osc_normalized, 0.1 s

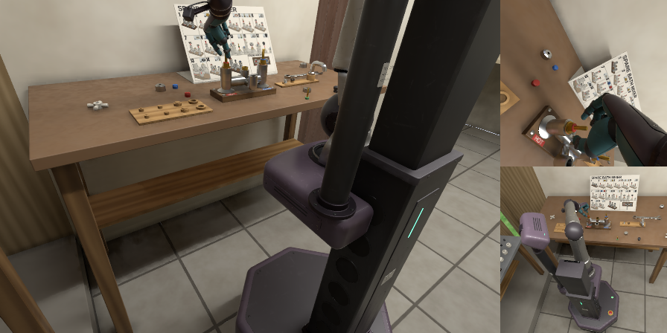R 517 66 988, 2 -44 -90, 100 3 0, 20, tips 15 22 124, 15 71 125, 6 44 74, -10 40 66, -21 39 60. Base. Camera -298 524 1151, 69 -50 -53, -56 -83 5

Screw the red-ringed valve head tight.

[-0.006, 0.023, -0.013, -0.167, -0.023, 0.068, 0.57, 0.000, 0.000, 0.000, 0.000, 0.000, 0.000, 0.000, 0.000, 0.000, 0.000, 0.000, 0.000, 0.000, 0.000, 0.000, 0.000, 0.000, 0.000]
